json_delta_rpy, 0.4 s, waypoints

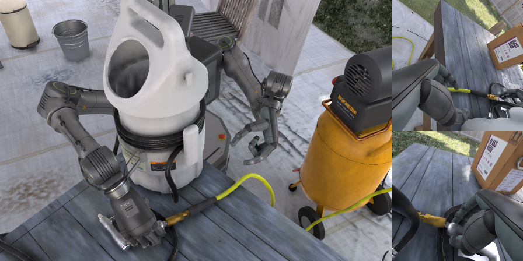R 562 -638 812, 8 29 -95, 94 -34 -3, 23, tips 13 31 147, 24 72 149, 6 71 149, -14 70 145, -30 68 129. L 602 -317 884, -34 -87 -35, -87 15 48, 31, tips 18 -22 148, 18 -90 149, 8 -52 89, -12 -48 78, -25 -47 71. Camera 942 -897 1667, -46 51 -72, 74 67 0

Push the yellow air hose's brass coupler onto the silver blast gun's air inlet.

{"right": {"position": {"x": 9.8, "y": 25.5, "z": 1.0}, "rotation": {"roll": 3.3, "pitch": 0.6, "yaw": 2.4}, "grip": 0.07, "thumb": {"thumb_x": 1.1, "thumb_y": 42.0, "thumb_z": -17.0}, "index": {"index_x": -0.8, "index_y": -21.8, "index_z": -8.5}, "middle": {"middle_x": 0.0, "middle_y": -10.8, "middle_z": -5.1}, "ring": {"ring_x": 0.1, "ring_y": -5.3, "ring_z": -2.2}, "little": {"little_x": -0.2, "little_y": 0.7, "little_z": 0.1}}, "left": {"position": {"x": 23.6, "y": -49.3, "z": -14.4}, "rotation": {"roll": 10.7, "pitch": -22.6, "yaw": -16.7}, "thumb": {"thumb_x": 0.0, "thumb_y": 0.1, "thumb_z": 0.0}, "index": {"index_x": -0.1, "index_y": -0.2, "index_z": 0.0}, "middle": {"middle_x": 0.0, "middle_y": 0.0, "middle_z": 0.1}, "ring": {"ring_x": 0.0, "ring_y": 0.1, "ring_z": -0.1}, "little": {"little_x": 0.2, "little_y": 0.0, "little_z": 0.1}}}
